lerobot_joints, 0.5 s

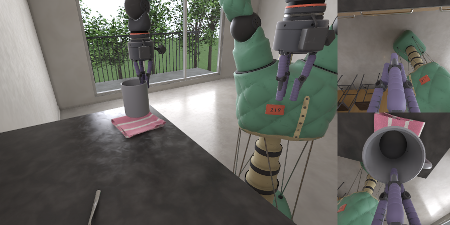R joints 42 13 0 115 -22 41 -32, 342 -510 142, 0 0 -100, 9 -100 0, 7. L joints -34 40 8 89 -20 56 27, 488 -106 186, 0 0 -100, -35 -94 0, 19. Torso joints 325. Camera 947 -228 333, -87 -28 -41, -29 96 -3
{"right_j1.pos": 42.5, "right_j2.pos": 12.8, "right_j3.pos": -0.4, "right_j4.pos": 114.5, "right_j5.pos": -22.1, "right_j6.pos": 41.3, "right_j7.pos": -32.5, "right_grip.pos": 7, "left_j1.pos": -34.1, "left_j2.pos": 40.4, "left_j3.pos": 7.5, "left_j4.pos": 89.2, "left_j5.pos": -20.2, "left_j6.pos": 55.8, "left_j7.pos": 27.2, "left_grip.pos": 19, "t1.pos": 325.2}

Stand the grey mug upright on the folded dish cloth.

{"right_j1.pos": 44.2, "right_j2.pos": 15.8, "right_j3.pos": 2.0, "right_j4.pos": 114.4, "right_j5.pos": -24.8, "right_j6.pos": 35.7, "right_j7.pos": -30.7, "right_grip.pos": 0, "left_j1.pos": -34.1, "left_j2.pos": 40.4, "left_j3.pos": 7.6, "left_j4.pos": 89.3, "left_j5.pos": -20.2, "left_j6.pos": 55.8, "left_j7.pos": 27.2, "left_grip.pos": 19, "t1.pos": 325.2}
